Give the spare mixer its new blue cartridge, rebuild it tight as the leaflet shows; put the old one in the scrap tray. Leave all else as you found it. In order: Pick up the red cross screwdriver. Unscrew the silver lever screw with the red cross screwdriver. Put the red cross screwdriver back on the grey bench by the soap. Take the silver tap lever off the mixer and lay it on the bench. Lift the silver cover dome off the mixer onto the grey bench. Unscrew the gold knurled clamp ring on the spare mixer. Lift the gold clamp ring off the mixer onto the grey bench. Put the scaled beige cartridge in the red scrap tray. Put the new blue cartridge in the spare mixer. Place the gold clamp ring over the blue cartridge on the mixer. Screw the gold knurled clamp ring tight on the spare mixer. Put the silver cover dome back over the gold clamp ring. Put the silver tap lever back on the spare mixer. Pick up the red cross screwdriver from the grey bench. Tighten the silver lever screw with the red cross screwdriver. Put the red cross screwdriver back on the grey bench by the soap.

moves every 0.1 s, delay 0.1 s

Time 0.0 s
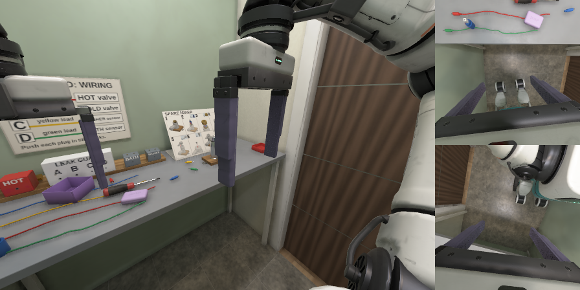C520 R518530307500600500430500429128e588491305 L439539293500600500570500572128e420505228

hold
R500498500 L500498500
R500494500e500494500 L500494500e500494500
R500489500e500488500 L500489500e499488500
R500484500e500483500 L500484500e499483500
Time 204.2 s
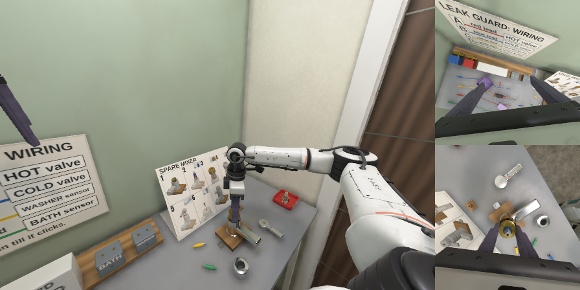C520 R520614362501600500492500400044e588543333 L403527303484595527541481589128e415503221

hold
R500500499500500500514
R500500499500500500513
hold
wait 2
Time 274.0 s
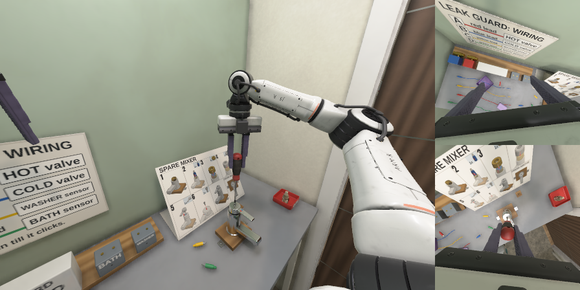C520 R519560363499600504595500531031e583521331 L403526303484595527541481589128e416502221

R499500499500447500500e501503501
R499500500500447500500e500503501
R500500500500447500500e499503501
R500500499500447500500e499502501
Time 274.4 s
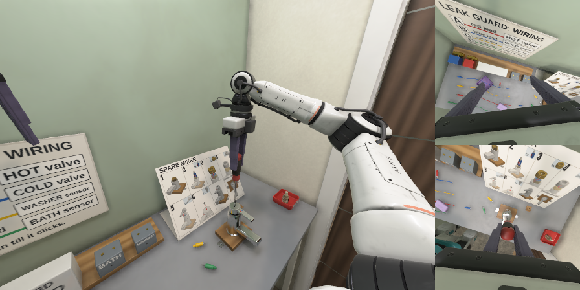C520 R519560363497600503551500586031e583522331 L403526303484595527541481589128e416502221

R500500499500446500500e498502502
R500499500500446500500e498501502
R500500500500447500500e497501502
R500500499500447500500e496500502
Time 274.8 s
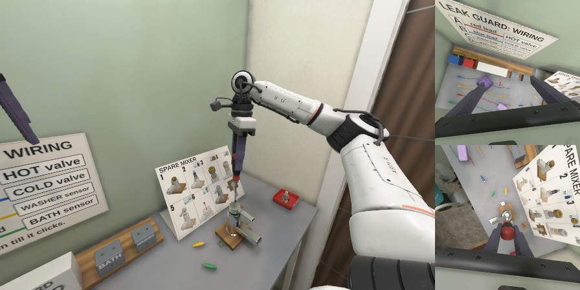C520 R519560363496600499471500596031e583523332 L403526303484595527541481589128e416502221

R501500500500447500500e496500502
R501499500500447500500e496500502
R501500500500446500500e496500502
R501500499500446499500e496500502
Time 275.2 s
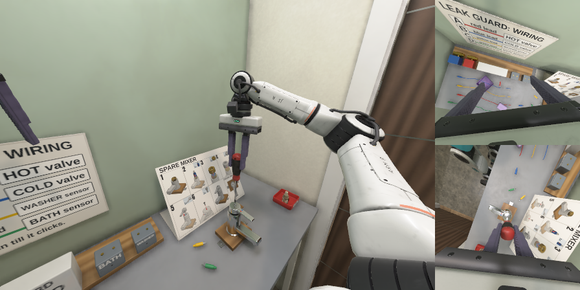C520 R519560362497600496411499545031e581523332 L403526303484595527541481589128e416502221

R500500499501448499500e496500502
R500500500500453500500e497500501
R500500500500459500500e498500501
R500500500500471500500e499500500
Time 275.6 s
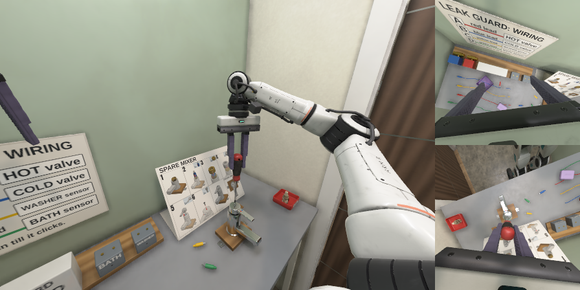C520 R520560362501600496405500468031e580523333 L403526303484595527541481589128e416502221

R500500500500482500500
R500499500500491500500
hold
hold
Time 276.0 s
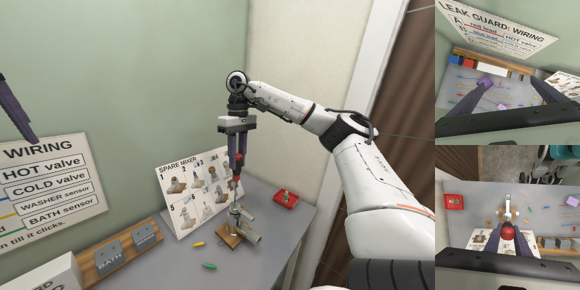C520 R520560362502600497420500440031e579523333 L403525303484595527541482589128e416502221

R500501500
R501501500
R501502500
R500503500500502500500
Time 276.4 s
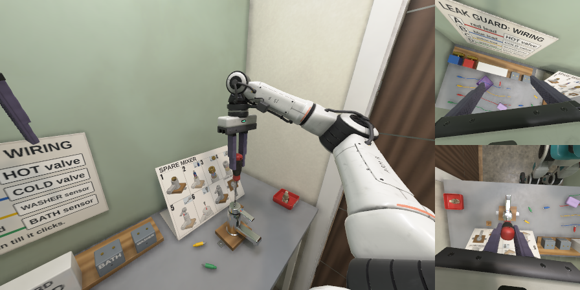C520 R520560362502600497420500440031e579523333 L403525303484595527541481589128e416502221

R500504500500505500500
R500504500500508500500
R500504500500515500500
R500505501499524500500
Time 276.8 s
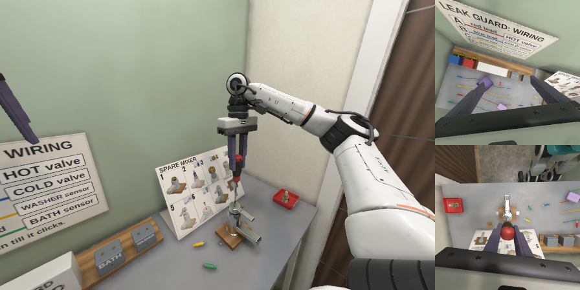C520 R520561362502600497414500448031e580524334 L403525303484595527541481589128e416502221

R500505501499533501500
R500505501500540500500
R500505501500546500500e505500498
R500505501500550500500e506499497
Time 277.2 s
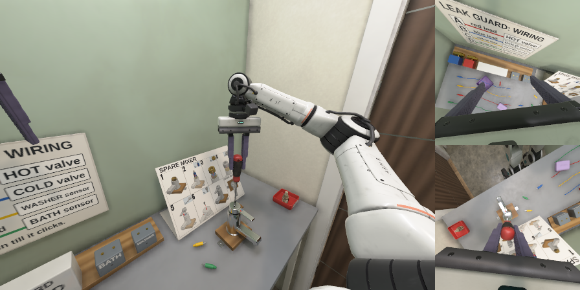C520 R519561362500600496400500509031e581524333 L403526303484595527541481589128e416502221

R500505501500552500500e506501498
R500505501500552500500e505502498
R500504502500551500500e505502498
R500504502500551500500e504502498
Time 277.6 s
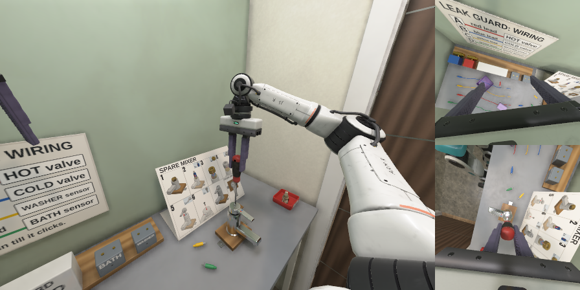C520 R519561362497600497428500570031e582524333 L403526303484595527541481589128e416502221

R500504502500552500500e504501498
R500504502501552500500e504501498
R500504502501552499500e503500499
R500504502500552499500e502500499
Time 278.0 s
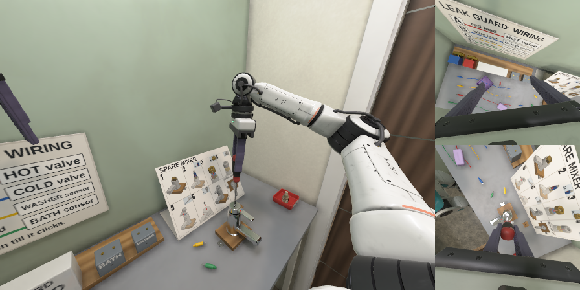C520 R519561362496600500499500600031e583523332 L403525303484595527541481589128e416502221

R501504502500552500500e502499499
R501504502501551499500e502499499
R502504502501551499500e501499499
R502504502500552499500e500498499
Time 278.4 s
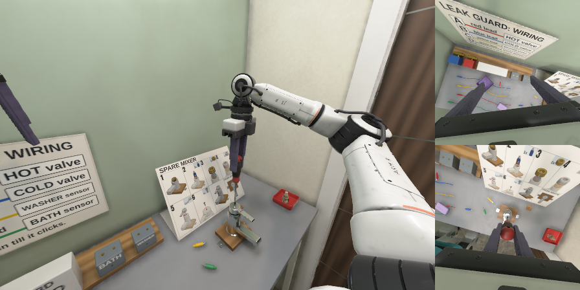C520 R519561363497600503576501565031e584523331 L403526303484595527541481589128e416503221

R502504502500552499500e499497499
R502504501500552499500e498496499
R502504501500552498500
R501504501500551498500
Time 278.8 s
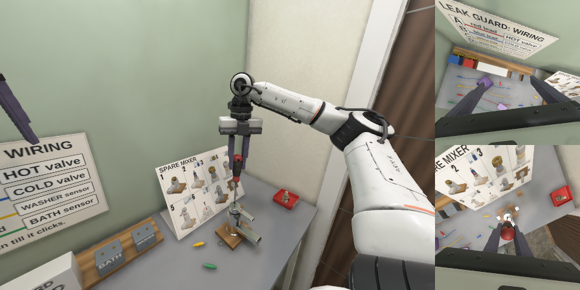C520 R519561363499600504600501491031e583521331 L403525303484595527541481589128e416502221

R501504501500551498500
R502504500500551499500
R502504500500546499500e499495499
R502504500500539499500e499494499
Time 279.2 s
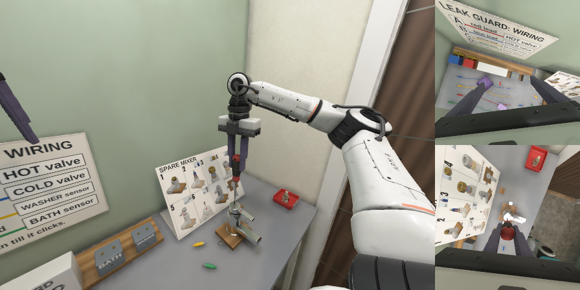C520 R520561363502600503573501431031e582520331 L403525303484595527541481589128e416502221

R501504501499528499500e498497500
R501504501499518499500e498498500
R501504500500509499500
hold
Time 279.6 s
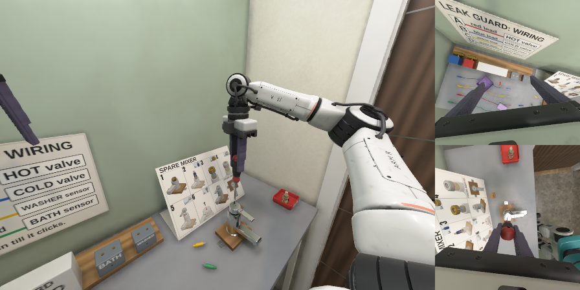C520 R520561363503600502543500409031e582518330 L403526303484595527541481589128e416502221

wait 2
R501503501
R501501500
R501500500499496499500
R500497500500489499500
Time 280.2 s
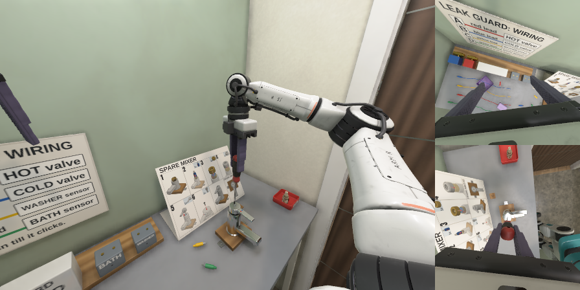C520 R520561363504600502543500410031e582518330 L403526303484595527541481589128e416502221

R499495500500478500500
R500496500500468500500
R500499501500458500500
R500500501500450500500
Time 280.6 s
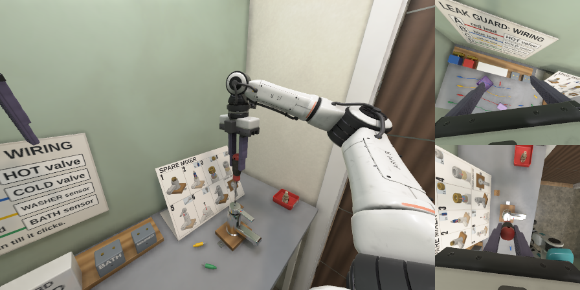C520 R520560363503600503575499434031e582519331 L403526303484595527541481589128e416502221

R500500501500447500500e503503499
R499500500500447500500e503502499
R499499499500447500500e503504500
R499499499500446500500e503505501
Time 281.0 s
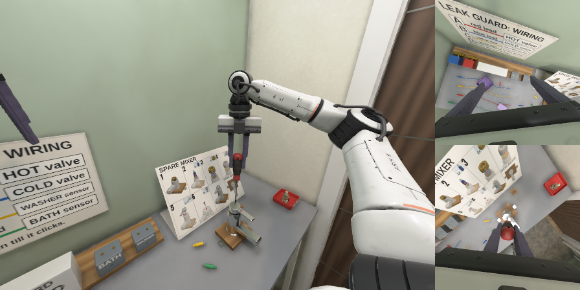C520 R520560363501600504600499498031e582520331 L403526303484595527541482589128e416502221

R499500500500446500500e502504501
R499500500500447500500e501504500
R500500500499447500500e501504501
R500500500499446500500e500503501
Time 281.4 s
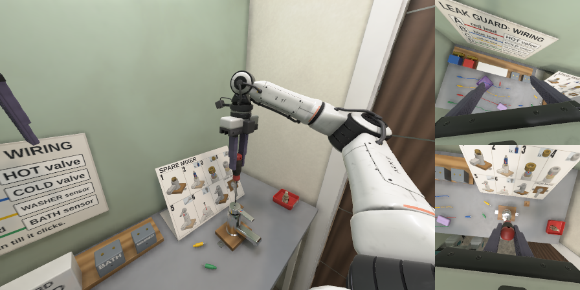C520 R519560363497600503561499579031e583522331 L403525303484595527541482589128e416502221

R500500499500446500500e500502501
R500500499500446500500e499502501
R500500500500446500500e498501501
R500500499500447500500e497501501
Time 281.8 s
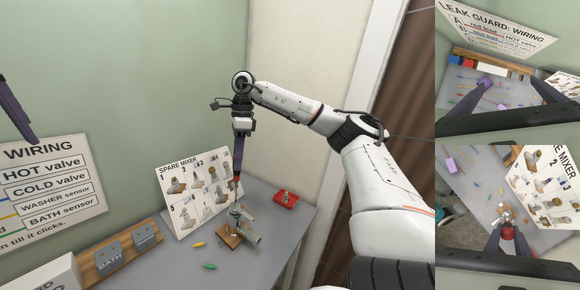C520 R519560363496600500493500600031e583523332 L403526303484595527541481589128e416502221

R500500499500447500500e497501502
R500500499500446500500e497500502
R500500500500446500500e497500502
R501499500500446500500e496500502
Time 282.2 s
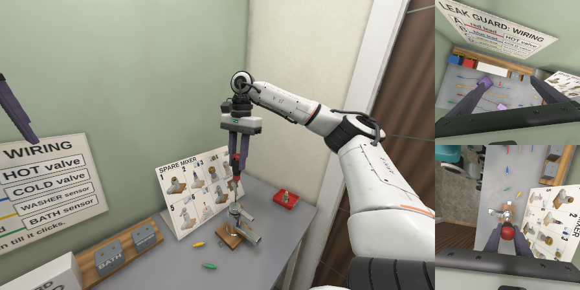C520 R519560362497600497416500554031e581524333 L403526303484595527541481589128e416502221

R501499500500446500500e496500502
R500500500500448500500e496500502
R500500500500453500500e497499501
R501500500500459500500
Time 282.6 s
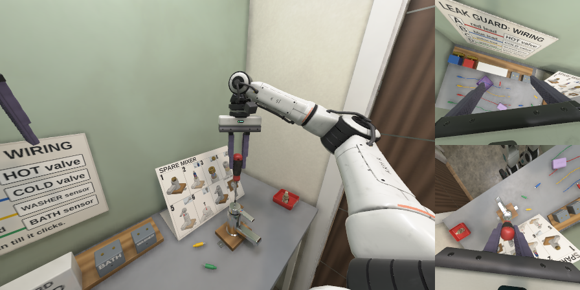C520 R520560362500600496403499477031e580524333 L403526303484595527541481589128e416503221

R501501500501470500500
R500502500501482500500
R500503500
R501504500500501500500
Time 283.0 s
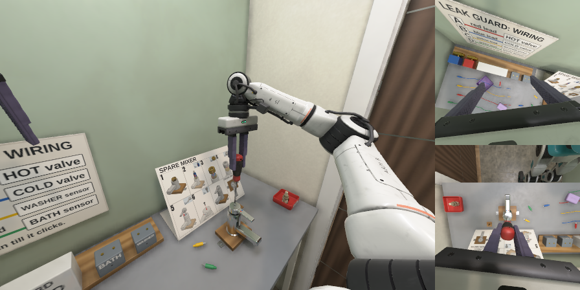C520 R520561362502600497419500441031e580524334 L403526303484595527541481589128e416502221

R501504500499507500500
R500504500499513500500
R500504500499522499500
R500504500499531500500
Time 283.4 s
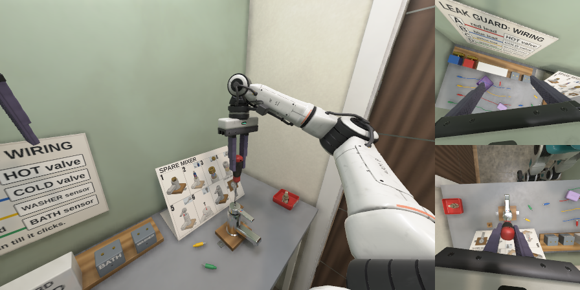C520 R520561362501600497411500454031e580525334 L403526303484595527541481589128e416503221

R500504500500541500500
R499504500500548500500e504499498
R499504501499552500500e504498497
R499504501500554500500e505500497
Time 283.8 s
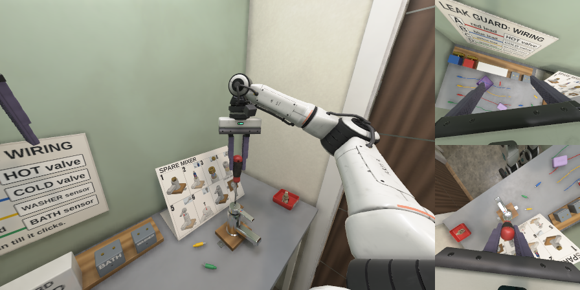C520 R520561362500600496400500506031e581525333 L403526303484595527541481589128e416503221

R500504501500555500500e505502498
R500504502500555500500e505502498
R500504502500555500500e505501498
R500504502501555500500e505501498
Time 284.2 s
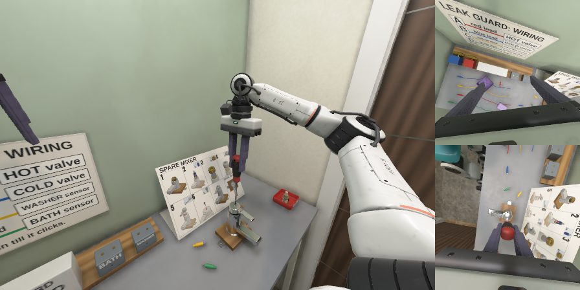C520 R519561362497600497437500577031e582524333 L403526303484595527541481589128e416502221

R500504502501555500500e504501498
R500504503501555500500e503501498
R500504503501555500500e502500499
R501504503501555499500e502499499
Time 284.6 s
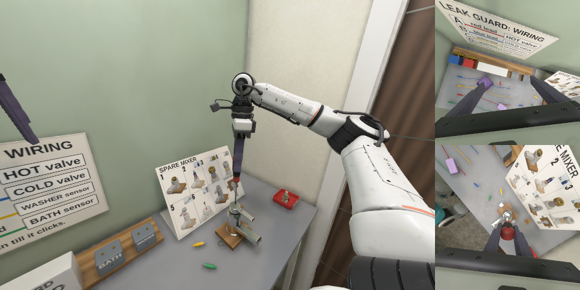C520 R519561363496600500515500599031e583523332 L403525303484595527541481589128e416502221

R501504502501555499500e501498499
R501504502501555499500e501498499
R501505502501554499500e500498499
R501503501500554499500e498496500
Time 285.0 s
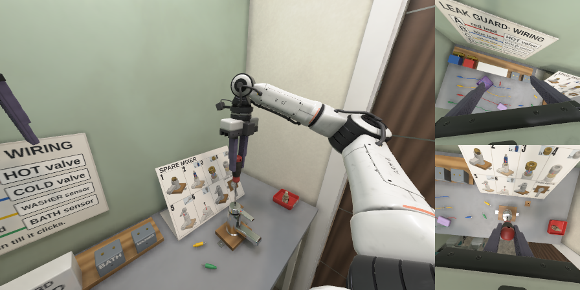C520 R519562363497600504583500556031e584523331 L403526303484595527541481589128e416502221

R501502500500554499500e497496500
R501502500500554500500e498495499
R501501500500554500500
R501501500499553500500
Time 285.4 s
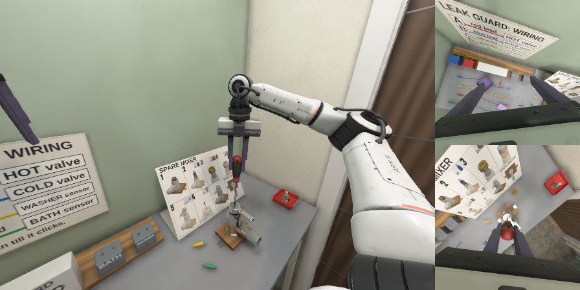C520 R520562363501600504597500476031e583521331 L403526303484595527541481589128e416502221

R501501500499548500500
R501501499500541500500
R500501499500529500500e499496499
R500501500500518500500e499496499
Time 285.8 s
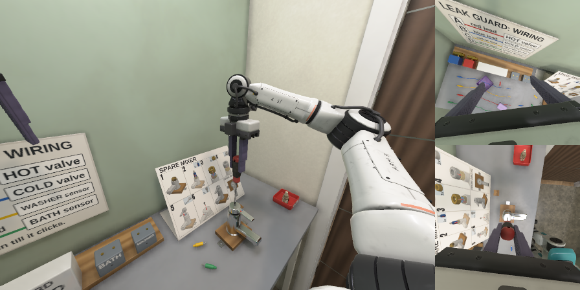C520 R520562363503600502556500417031e582520331 L403526303484595527541481589128e416502221

R500501500500508500500e499498500
R500501500500502500500
hold
hold
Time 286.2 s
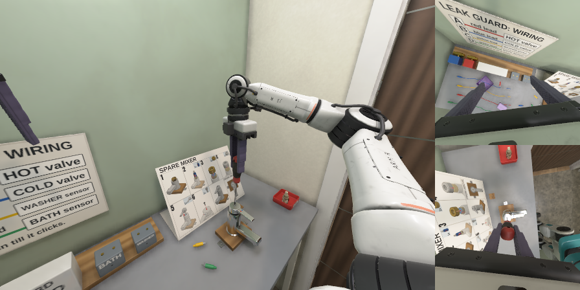C520 R520562363504600502542500409031e582519331 L403526303484595527541481589128e416502221

hold
R500499500
R500497500500495500500
R500495501500489500500
R500495501500478500500
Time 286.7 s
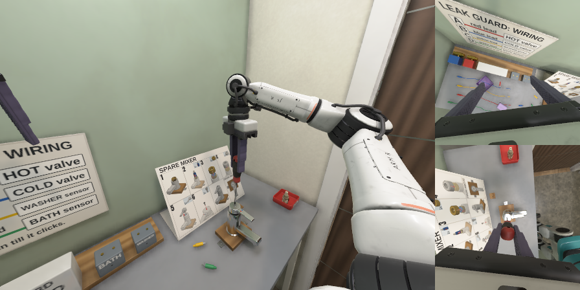C520 R520561363503600502549500413031e582519331 L403526303484595527541481589128e416502221

R499496500500467500500
R499498500500457500500
R500500501500450500500e502502500
R500500501500448500500e503502499
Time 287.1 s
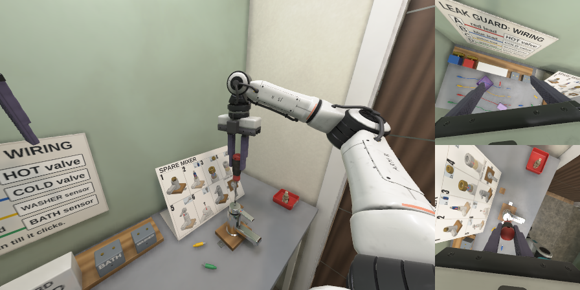C520 R520560363502600503586500449031e582520331 L403526303484595527541481589128e416502221

R499499500500447500500e503504500
R499500499500446500500e503505501
R500500499500446500500e503505500
R500500500500447500500e502504500
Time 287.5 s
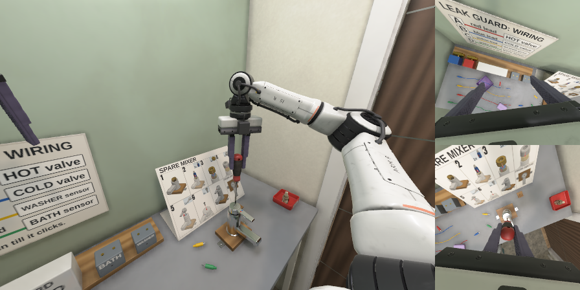C520 R519560363499600504596500529031e583522331 L403526303484595527541481589128e416503221

R499500500500447500500e501504501
R499500500500446500500e500503501
R500500499500446500500e500503501
R500499499500446500500e499502501
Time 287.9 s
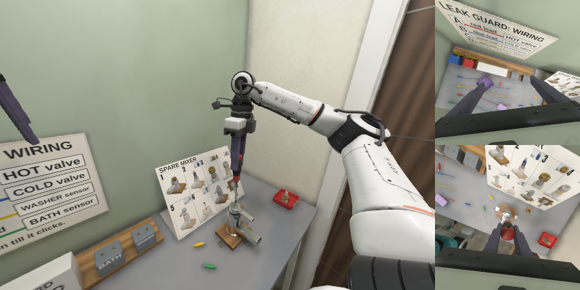C520 R519560363497600502544500590031e583523331 L403526303484595527541481589128e416502221

R500499500500446500500e498501501
R500500500500447500500e498501502
R500500499500447500500e497501502
R500500499500446500500e497500502
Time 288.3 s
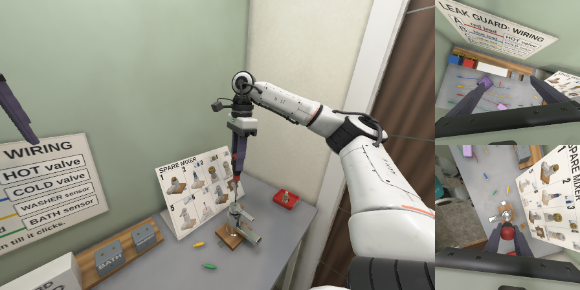C520 R519560362496600499463499593031e583524332 L403526303484595527541481589128e416503221

R500500500500446500500e496500502
R500500500500446500500e496499502
R501500500500446499500e496500502
R501499500500447499500e496500502
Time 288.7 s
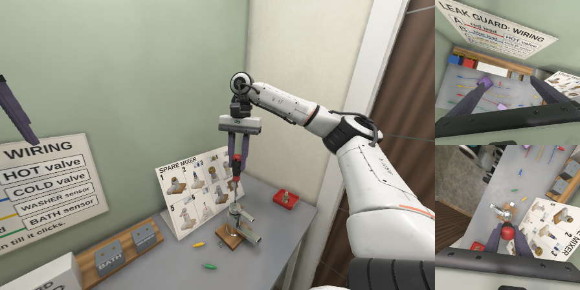C520 R519561362498600496406499535031e581524333 L403526303484595527541481589128e416503221

R500500499500448500500e496500501
R500500500500452500500e497500501
R501500500500459500500e498500501
R500501500500471500500
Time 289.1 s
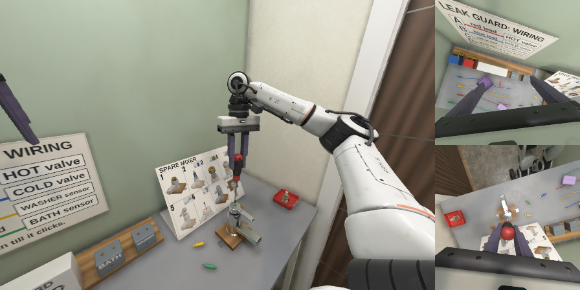C520 R520560362501600496408500461031e580524333 L403526303484595527541482589128e416503221

R500502500500482500500
R500503500
R500503500500500500500
R500503500500507500500
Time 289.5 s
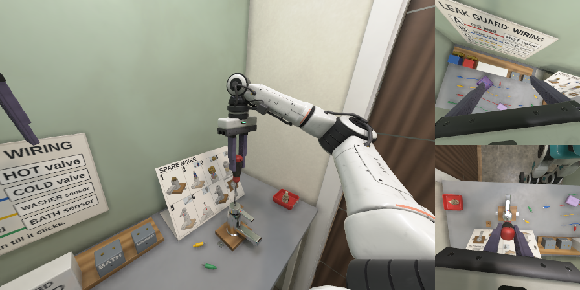C520 R520561362502600496419500441031e579524334 L403526303484595527541481589128e416502221

R500503500500513500500
R500503501501522500500
R500501501501531500500
R500501501501541500500
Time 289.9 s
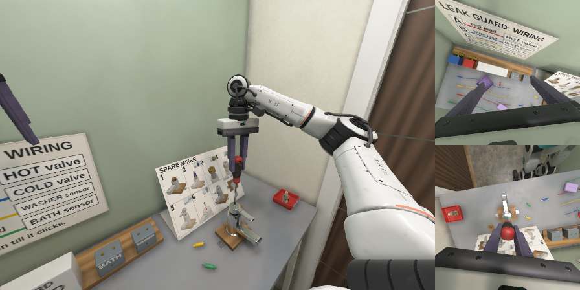C520 R520562362501600495406499465031e580525334 L403526303484595527541481589128e416502221

R500501501501548500500e504498498
R499501501501551499500e504497497
R499501501501553499500e504499498
R500501501501554499500e504501498
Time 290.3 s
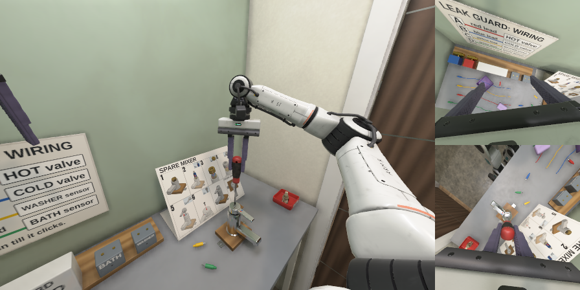C520 R519562362498600496407500537031e581525333 L403526303484595527541481589128e416502221

R501501502501554500500e504501498
R501501501501553500500e504500498
R501501501501553499500e503499498
R500501502500554499500e501499499
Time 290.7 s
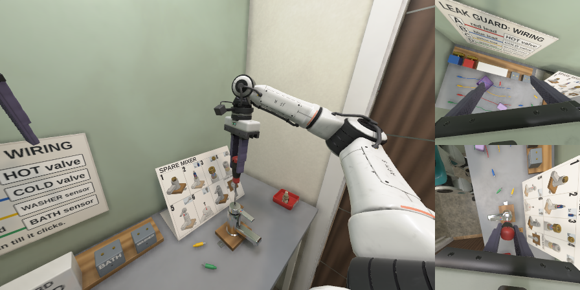C520 R519562362495600499464500593031e583525332 L403526303484595527541481589128e416502221

R500502502500554499500e501498499
R501502501500554499500e501497499
R502502501500554499500
R502502501500554499500
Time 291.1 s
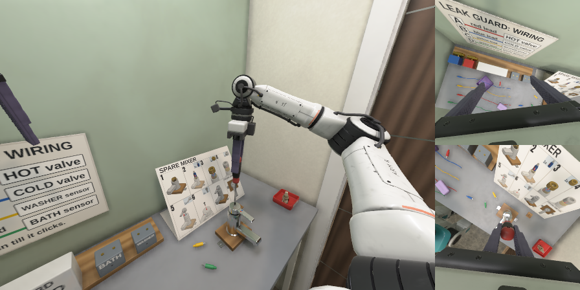C520 R519562363495600502545500589031e584524332 L403526303484595527541481589128e416503221

R502502501500553499500
R501502500500553499500e498495499
R501502500500554499500e497493499
R501502500500554499500e497494500
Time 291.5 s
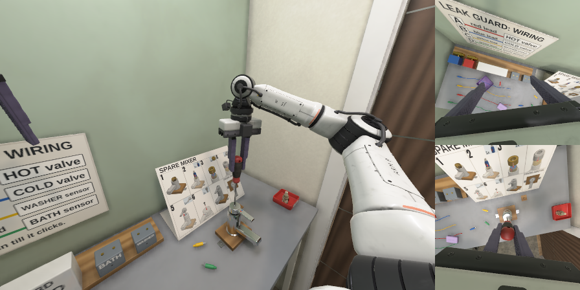C520 R519562363498600504596501527031e584523331 L403526303484595527541481589128e416502221

R501502500499554499500e496495500
R501502500499554499500e496495500
R501502500500552499500e496496500
R500502500500547500500e497496500
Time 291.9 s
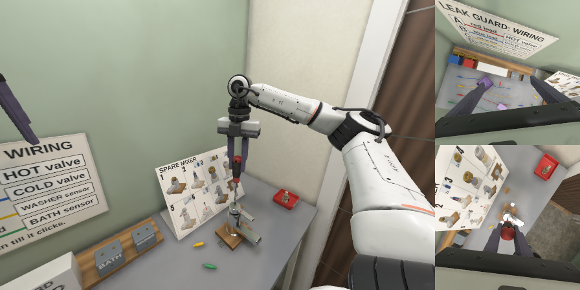C520 R520562363502600504585500448031e583521331 L403526303484595527541481589128e416503221

R500502500500541500500e498497500
R500502500500529500500e499497500
R500502500500518500500
R500502500500509500500
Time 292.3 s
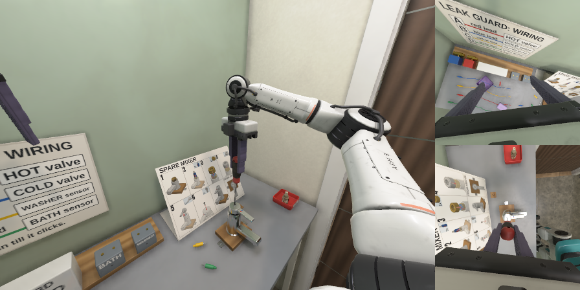C520 R520562363504600502546500411031e582520331 L403526303484595527541481589128e416503221

hold
hold
R500501501
R500500501500498500500
R500497500500495500500
